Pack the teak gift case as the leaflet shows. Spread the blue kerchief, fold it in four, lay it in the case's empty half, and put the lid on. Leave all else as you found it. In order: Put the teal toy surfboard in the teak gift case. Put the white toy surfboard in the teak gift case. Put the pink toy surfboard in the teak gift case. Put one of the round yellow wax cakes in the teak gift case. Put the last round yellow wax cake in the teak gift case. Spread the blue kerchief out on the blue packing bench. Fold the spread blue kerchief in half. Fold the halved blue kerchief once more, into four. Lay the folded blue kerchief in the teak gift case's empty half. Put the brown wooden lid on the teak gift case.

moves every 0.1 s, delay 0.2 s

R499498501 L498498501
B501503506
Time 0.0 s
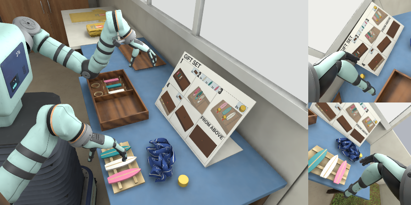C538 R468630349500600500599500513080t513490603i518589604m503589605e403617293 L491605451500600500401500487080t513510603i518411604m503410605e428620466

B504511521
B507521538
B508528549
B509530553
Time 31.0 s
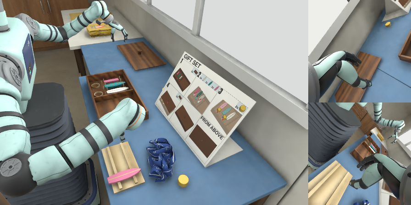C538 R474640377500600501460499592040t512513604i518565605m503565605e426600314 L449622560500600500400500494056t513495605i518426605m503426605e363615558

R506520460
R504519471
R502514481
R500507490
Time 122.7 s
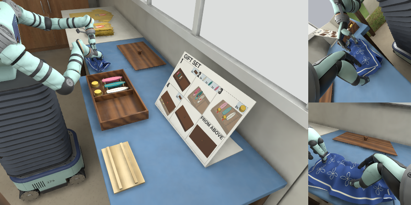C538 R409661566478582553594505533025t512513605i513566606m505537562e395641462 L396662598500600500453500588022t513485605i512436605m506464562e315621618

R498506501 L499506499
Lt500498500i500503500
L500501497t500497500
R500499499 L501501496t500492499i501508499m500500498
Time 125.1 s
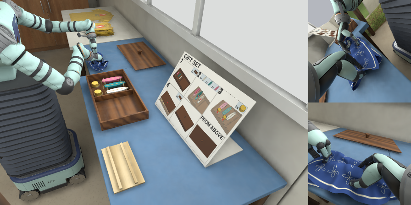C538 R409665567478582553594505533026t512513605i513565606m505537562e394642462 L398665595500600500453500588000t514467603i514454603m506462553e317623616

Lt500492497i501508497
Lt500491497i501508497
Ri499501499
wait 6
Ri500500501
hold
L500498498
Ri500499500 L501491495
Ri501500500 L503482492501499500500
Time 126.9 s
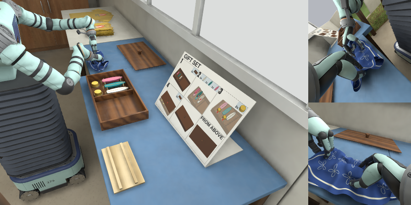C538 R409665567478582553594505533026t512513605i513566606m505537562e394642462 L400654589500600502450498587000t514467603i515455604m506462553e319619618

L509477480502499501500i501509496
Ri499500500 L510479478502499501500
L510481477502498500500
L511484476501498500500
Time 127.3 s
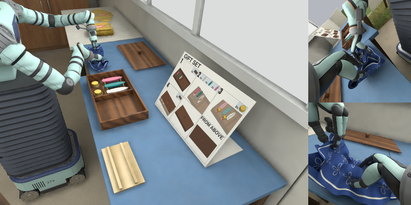C538 R409665567478582553594505533026t512513605i513566606m505537562e394642462 L405645581498600505448495585000t514467603i515455604m506462553e326614618

L510488479501498500500e518499492
L507492484501498500500
L503496490
L501498496
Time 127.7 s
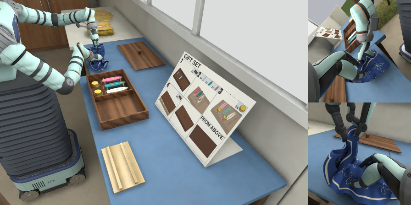C538 R409665567478582553594505533026t512513605i513565606m505537562e394642462 L409641573497600507446493584000t514467603i515455604m506462553e333612616

hold
Ri499500499
L499498499
Ri500500499
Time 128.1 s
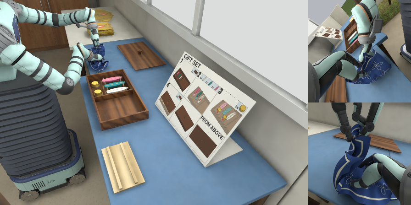C538 R409665567478582553594505533026t512513605i513565605m505537562e394642462 L409641573497600506446493584000t514467603i515455604m506462553e334612616

hold
hold
Ri500500501
hold
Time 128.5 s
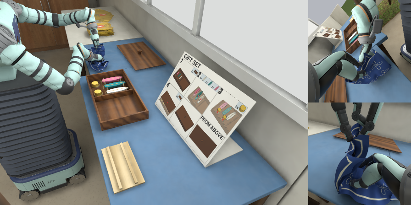C538 R409665567478582553594505533026t512513605i512565604m505537562e394642462 L409641573497600506446493584000t514467603i515455604m506462553e334612616

hold
hold
hold
hold
hold
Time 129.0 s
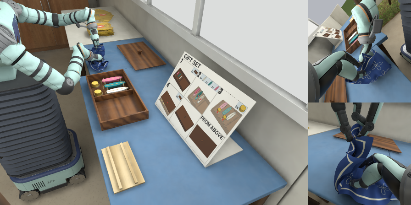C538 R409665567478582553594505533025t512513605i512565605m505537562e394642462 L409641573497600506446493584000t514467603i515455604m506462553e334612616

hold
hold
Ri500501500
hold
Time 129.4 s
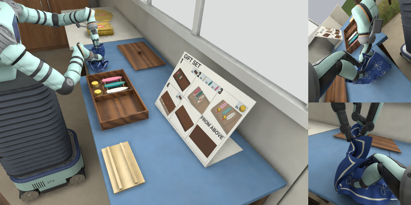C538 R409665567478582553594505533025t512513605i512565605m505537562e394642462 L409641573497600506446493584000t514467603i515455604m506462553e334612616

hold
hold
Ri501501500
hold
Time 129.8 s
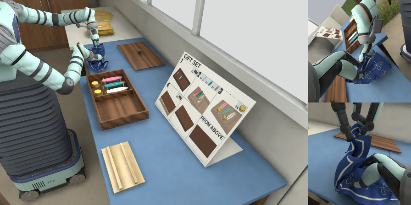C538 R409665567478582553594505533026t512513605i513565605m505537562e394642462 L409641573497600506446493584000t514467603i515455604m506462553e334612616

hold
hold
hold
Ri499500500
hold
hold
hold
Ri500499500
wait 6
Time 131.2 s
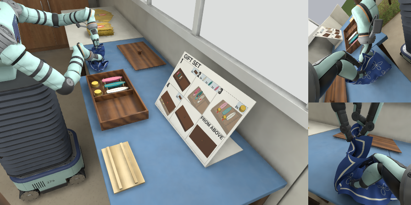C538 R409665567478582553594505533026t512513605i513566605m505537562e394642462 L409641573497600506446493584000t514467603i515455604m506462553e334612616

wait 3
Ri499499500
R499495497 L500499497501500500500
R500485490 L503499492503499501500
R499476483499500499500 L506499487505499502500
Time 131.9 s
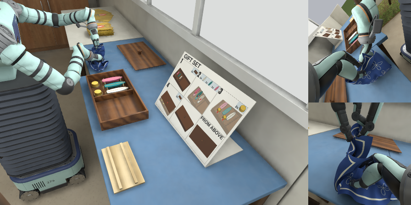C538 R409664566478582553594505533025t512513605i512565605m505537562e394642462 L409641573497600507446493584000t514467603i515455604m506462553e334612616

R495475478498500494500i500501500 L507499484506499502500
R490479476497500490500i501501500 L507499483506499502500
R485485476496500486500e497504489 L506501485506499502500
R483489477495500484500e495505490 L507503485507499502500
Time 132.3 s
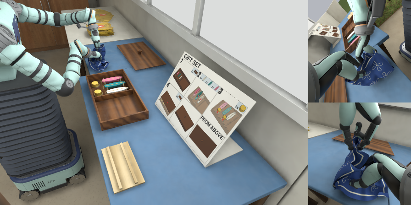C538 R408656559483584551595499533025t512513605i512565605m505537562e394643457 L412641568494599514445486582000t514467603i515455604m506462553e341610612

R482490478494500484500e493506492 L509506481509498503500
R483491478494500484500e492506492 L511510477512497504500
R484492478495500483500e493505492 L512514476514497504500
R484492477495502485500e490507493 L511516477515497504500
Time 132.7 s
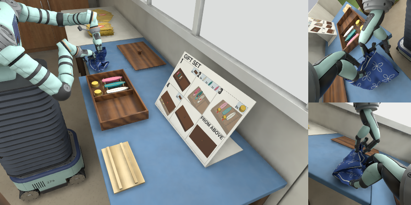C538 R401651549503589545592480533026t512513605i513566605m505537562e391646452 L416644561489596525444473578000t514467603i515455604m506462553e351608605

R482491473497508490500e478513494 L508516481515498504500
R481491471499512493500e470516495 L506516486512498504500
R484492475500511496500 L504516490507499502500
R489494482500509498500 L502515493503500500500
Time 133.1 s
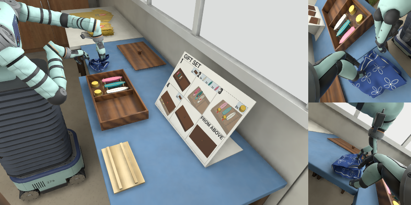C538 R394647536525589539589463526026t512513605i513566605m505537562e382651449 L421653552479586547444450566000t514467603i515455604m506462553e362606593

R495497491 L501515495
L501513497t500491497i501508497
L501507498t500498499i500501499m500500502
Lt499509501i499490501m500502504
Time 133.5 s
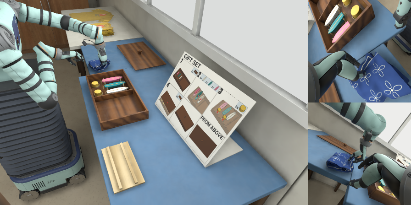C538 R392646531530588537591462519026t512513605i513566605m505537562e376653448 L422660550479585549444448565000t514467603i515455604m506462553e363609589

Lt499515501i498484501m500501506
Lt499515501i498485501
Li499491501m499500505
Lm499500504
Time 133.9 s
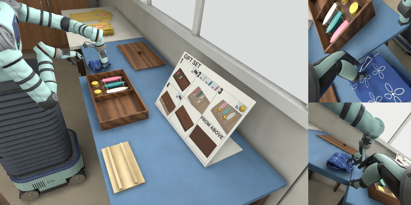C538 R392646531530588537590462519026t512513605i513566605m505537562e376653448 L422660550479585549444448565014t513479604i513442605m506463558e363609589

hold
Lm500500502
hold
L499495499
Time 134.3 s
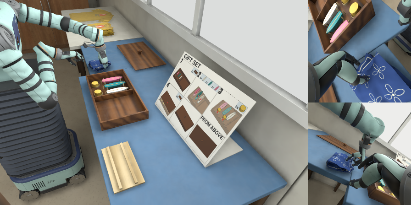C538 R392646531530588537591462519026t512513605i513566605m505537562e376653448 L422660550479585549444449565019t513483604i513438606m505464562e363609589

L501487495
L502479493t500502500i500499500
L500476495498501499500
L496477500495502499500
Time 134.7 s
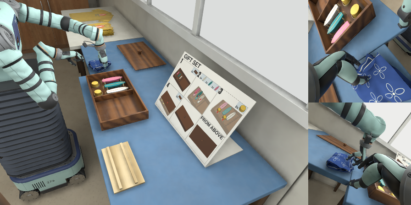C538 R392646531530588537590462519026t512513605i513566605m505537562e376653448 L423656548479585549444449565020t513483604i513438606m505464562e364607588

L490482511491503497500
L485487519487504496500
L483489524485504496500
L482490525484504496500
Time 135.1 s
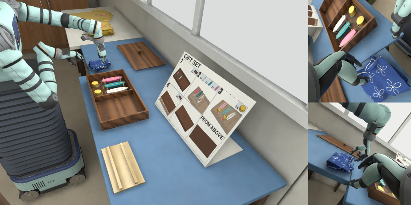C538 R392646531530588537591462519026t512513605i513566605m505537562e376653448 L420649550484590541445458572022t513485604i513437606m505464563e358606598

L482491525484505496500e464516526
L482491525485505496500
L483491524486505496500
L485492521487504496500
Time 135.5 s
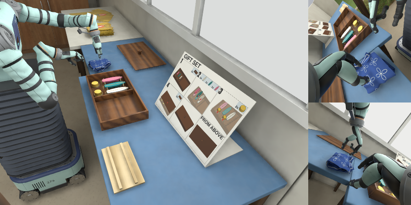C538 R392646531530588537590462519026t512513605i513566605m505537562e376653448 L412644562494599516449483584022t513485604i513437606m505464563e343612610

L489494516490503497500
L492496510493502499500
L496498504
L499499500500500500500
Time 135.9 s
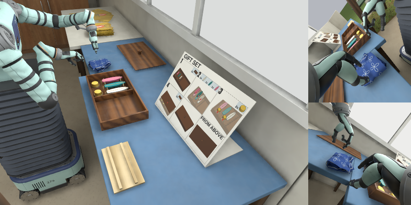C538 R392646531530588537590462519026t512513605i513566605m505537562e376653448 L407642568500600502452498588022t513485604i513437606m505464563e333615615

hold
hold
hold
hold
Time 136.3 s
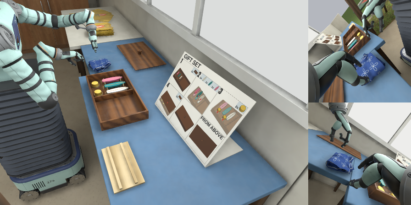C538 R392646531530588537590462519026t512513605i513566605m505537562e376653448 L407642569500600500453500588022t513485604i513437606m505464563e332615615

hold
hold
hold
hold
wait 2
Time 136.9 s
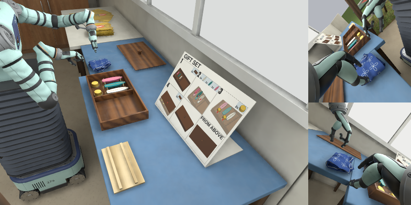C538 R392646531530588537590462519026t512513605i513566605m505537562e376653448 L407642569500600500453500588022t513485604i513437606m505464563e332615615

hold
hold
hold
hold
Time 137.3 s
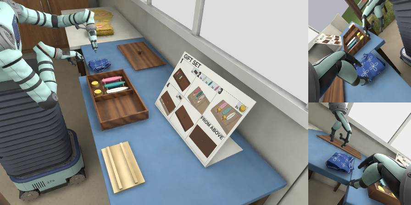C538 R392646531530588537590462519026t512513605i513566605m505537562e376653448 L407642569500600500453500588022t513485604i513437606m505464563e332615615

hold
hold
hold
hold
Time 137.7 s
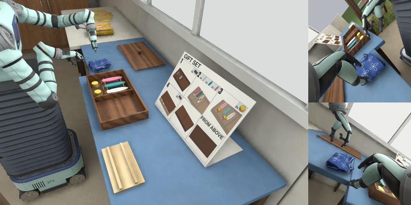C538 R392646531530588537590462519026t512513605i513566605m505537562e376653448 L407642569500600500453500588022t513485604i513437606m505464563e332615615

hold
hold
hold
hold
hold
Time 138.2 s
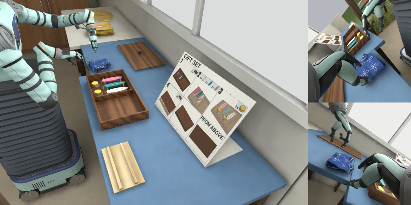C538 R392646531530588537590462519026t512513605i513566605m505537562e376653448 L407642569500600500453500588022t513485604i513437606m505464563e332615615

hold
hold
hold
hold
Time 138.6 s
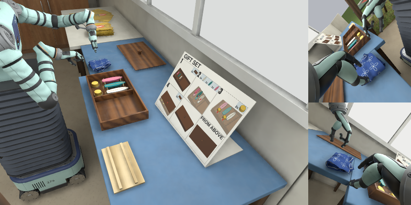C538 R392646531530588537590462519026t512513605i513566605m505537562e376653448 L407642569500600500453500588022t513485604i513437606m505464563e332615615

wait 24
L502508499
L504518498500501500500
L505522497
L505522498500501500500
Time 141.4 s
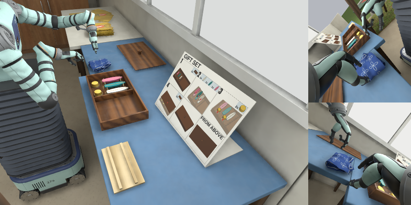C538 R392646531530588537590462519026t512513605i513566605m505537562e376653448 L408646569500600500453500588022t513485604i513437606m505464563e333617614

L503519498
L501516499
L500514499
L499514499
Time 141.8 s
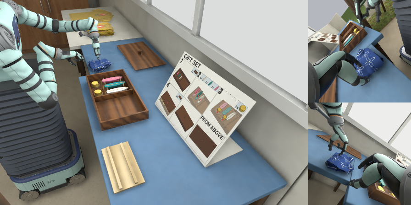C538 R392646531530588537590462519026t512513605i513566605m505537562e376653448 L410656569499600500454500589022t513485604i513437606m505464563e333621610

L499515499
L499514498t500498500i500502500
L500510498t500496500i500505499m500500499
L500506498t500498500i500503500m500499500
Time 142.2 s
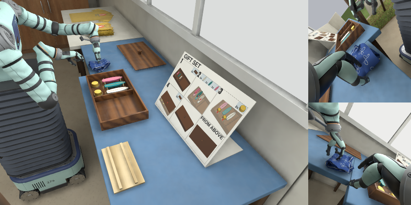C538 R392646531530588537590462519026t512513605i513566605m505537562e376653448 L410664568500600500454500589021t513484604i513438606m505464563e332625608

L500502496t500496500i500505500
L501500495t500498500i500502500m500500501
L502500495t500493499i500506499m500500499
L502500495t500497500i500503500m500501500
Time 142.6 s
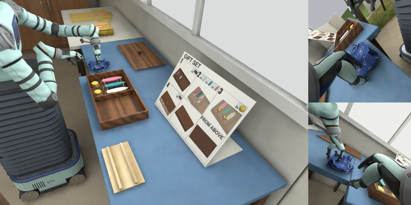C538 R392646531530588537590462519026t512513605i513566605m505537562e376653448 L410664567500600500454500589015t513481604i513443605m505463562e332626607

Lt500496500i500502500
Li500501501m500500501
Lt500497500i500502501
Lt500496500
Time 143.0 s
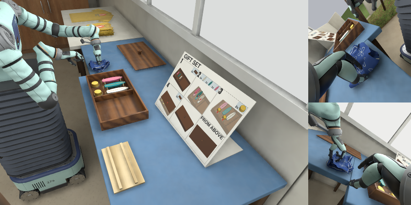C538 R392646531530588537590462519026t512513605i513566605m505537562e376653448 L411665566500600500454500589008t513477604i513448604m505464562e333626607

L499500499i500503500
Lt500496500i501504500
Lt500496500i501504500
Lt500496500i501505500
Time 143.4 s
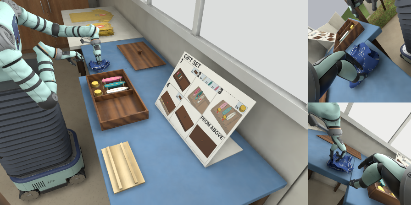C538 R392646531530588537590462519026t512513605i513566605m505537562e376653448 L411664566500600500454500589003t513473604i513450605m505464563e333626607

Lt499496500i500505500
Lt499496500i500505500
Lt500496500i501506499
Lt500496500i501506498
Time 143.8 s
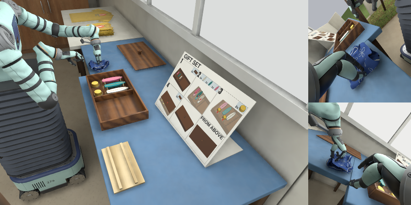C538 R392646531530588537590462519026t512513605i513566605m505537562e376653448 L411664566500600500454500589000t513468604i514454606m505464563e333626607

Lt500496500i501506498
Lt500495500
Lt500495500
Lt500494499
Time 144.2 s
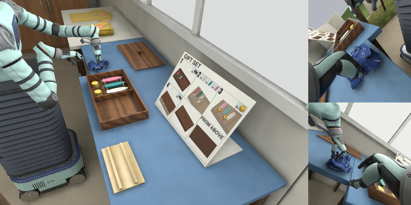C538 R392646531530588537590462519026t512513605i513566605m505537562e376653448 L411664566500600500454500589000t512465605i514458605m505463563e333626607

hold
hold
Li500501500
Lt501491497i501506498m500500499
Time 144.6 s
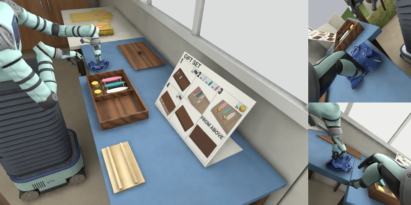C538 R392646531530588537590462519026t512513605i513566605m505537562e376653448 L411664566500600500454500589000t512465605i514457606m505463563e333626607

Lt502486495i502512495m500500497
Lt502483494i503515494
Lm500500497
Lm500500497
hold
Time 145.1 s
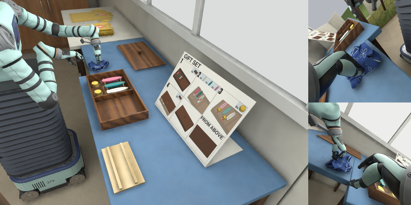C538 R392646531530588537590462519026t512513605i513566605m505537562e376653448 L411664566500600500454500589000t511463605i514457605m505463560e333626607

Lm500500497
hold
Lm500500497
hold
Lm500500498
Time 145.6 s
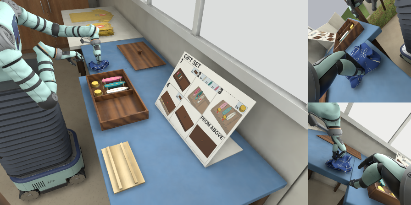C538 R392646531530588537590462519026t512513605i513566605m505537562e376653448 L411664566500600500454500589000t511463605i514457605m505463556e333626607

Lm500499498
hold
hold
hold
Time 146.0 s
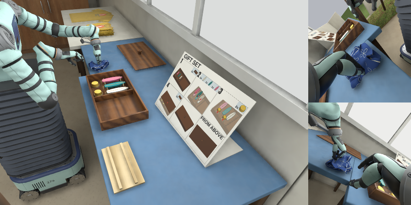C538 R392646531530588537590462519026t512513605i513566605m505537562e376653448 L411664566500600500454500589000t511463605i514457605m505462553e333626607

hold
hold
hold
hold
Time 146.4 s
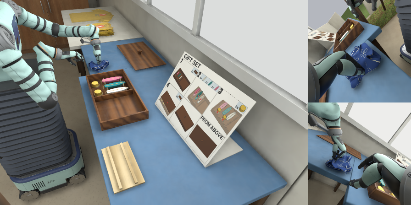C538 R392646531530588537590462519026t512513605i513566605m505537562e376653448 L411664566500600500454500589000t511463605i514457605m505462553e333626607

hold
hold
hold
hold
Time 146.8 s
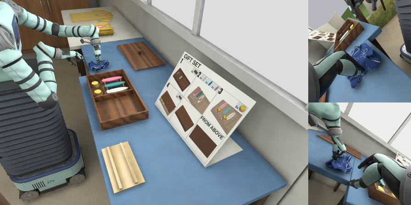C538 R392646531530588537590462519026t512513605i513566605m505537562e376653448 L411664566500600500454500589000t511463605i514457605m505462553e333626607

hold
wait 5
L499495500
L499491501499500500500t503489496i502510496m500500502
L499488502496501498500t503501499i500499499m500501503e498502501
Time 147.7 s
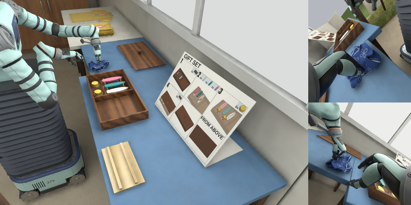C538 R392646531530588537590462519026t512513605i513566605m505537562e376653448 L411664566500600500454500589000t510463605i514457606m505462553e333625607

L498488503493501497500t502502500i499499500m500501508
L497488504491500496500t502507500i499494500
L497486505490500496500t501503500i499499500m500500505
L497488504491500496500t501507500i499494500
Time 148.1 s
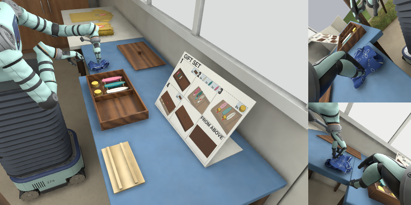C538 R392646531530588537590462519026t512513605i513566605m505537562e376654448 L411660567503600493455508589000t512465605i514455606m505463559e330627608

L498492502494500497500t500511500i499490500m500500501
L499495500497500499500t500515500i499485500
Lt500516500i500484500
hold
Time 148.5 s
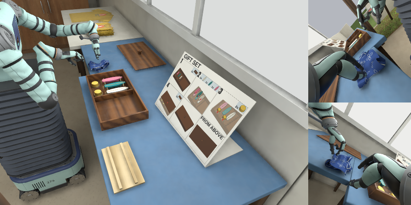C538 R392646531530588537590462519026t512513605i513566605m505537562e376654448 L410656568508598481456520587010t513477605i513444606m505463562e328627609

hold
hold
hold
hold
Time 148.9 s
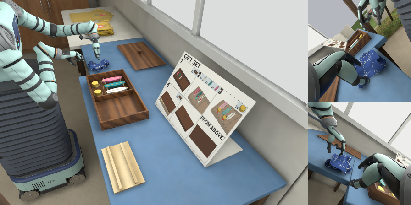C538 R392646531530588537590462519026t512513605i513566605m505537562e376654448 L410656568508598481456520587027t512488605i513433606m505463562e328627609

hold
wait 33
L499504499
L499510498
L499512498
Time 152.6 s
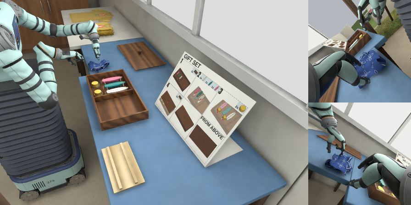C538 R392646531530588537590462519026t512513605i513566605m505537562e376654448 L410657568508598481456520587027t512488605i513433606m505463562e328628609

L500511498
L500510498
L499510498
L499505499
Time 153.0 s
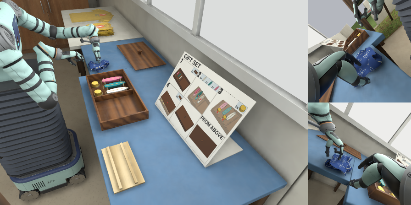C538 R392646531530588537590462519026t512513605i513566605m505537562e376654448 L410663568508598481456520587027t512488605i513433606m505463562e327630607

L499503499t500497500i500503500
L500503498t501495499
L501503496t501490499i500508499m500500498
L502503495t501485498i501511498m500500497
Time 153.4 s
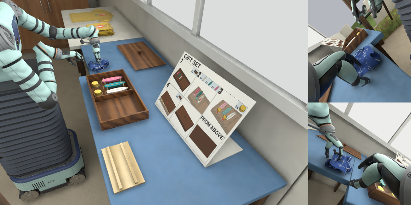C538 R392646531530588537590462519026t512513605i513566605m505537562e376654448 L410663568508598482456520587025t512487604i513436606m505463562e327630606

L502503494t501488498i501508498
L501502494t501488498i501509498m500500497
L501501495t500495499i500504499m500500497
L501500496t500494499i500506499
